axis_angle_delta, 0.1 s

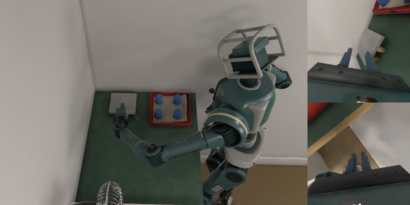R 230 -252 773, 50 0 -87, 0 -100 0, 16. L 626 87 944, 41 -86 -31, -21 23 -95, 40. Base. Camera -49 1151 2421, 28 -60 -75, -90 -43 1

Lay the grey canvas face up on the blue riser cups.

right position: 0.0 0.0 0.0
left position: 0.5 0.7 0.0; rotation: 0.24 -0.82 -0.52 3.9
base: 0.0 0.0 0.0
